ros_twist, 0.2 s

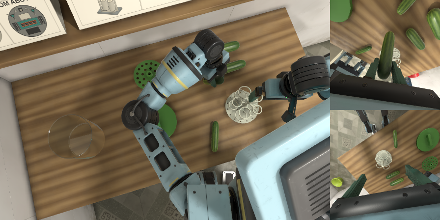R 364 30 372, 0 0 -100, 0 100 0, 110. L 475 154 207, -24 -30 -92, 74 -67 3, 35. Base. Camera 184 353 1118, 19 0 -98, 0 -100 0

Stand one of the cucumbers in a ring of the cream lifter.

right_twist: {linear: {x: 0.000, y: 0.000, z: 0.000}, angular: {x: 0.00, y: 0.00, z: 0.00}}
right_gripper: {position: 0.110}
left_twist: {linear: {x: -0.028, y: -0.262, z: 0.051}, angular: {x: -0.30, y: 0.37, z: -0.61}}
left_gripper: {position: 0.029}
cmd_vel: {linear: {x: 0.000, y: 0.000}, angular: {z: 0.00}}
